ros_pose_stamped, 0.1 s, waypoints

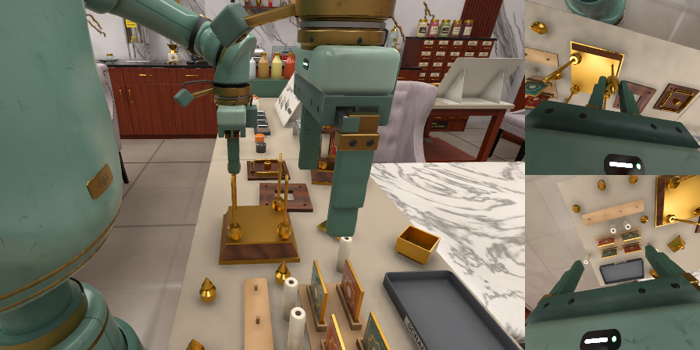R 400 -99 257, 0 0 -100, 0 100 0, 110. L 308 190 150, 0 0 -100, 0 100 0, 24. Base. Camera 325 -337 386, 7 89 -44, 100 -7 2
right_pose: {position: {x: 0.3996, y: -0.0989, z: 0.2568}, orientation: {x: 0.000, y: -1.000, z: 0.000, w: 0.001}}
right_gripper: {position: 0.1100}
left_pose: {position: {x: 0.3082, y: 0.1897, z: 0.1499}, orientation: {x: 0.001, y: 1.000, z: 0.002, w: 0.001}}
left_gripper: {position: 0.0243}
base: {forward: 0.0000, left: 0.0000, turn_left: 0.000}

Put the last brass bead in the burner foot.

right_pose: {position: {x: 0.3993, y: -0.0995, z: 0.2569}, orientation: {x: 0.000, y: -1.000, z: 0.000, w: 0.001}}
left_pose: {position: {x: 0.3061, y: 0.1879, z: 0.1464}, orientation: {x: 0.000, y: 1.000, z: 0.000, w: 0.000}}
left_gripper: {position: 0.0187}
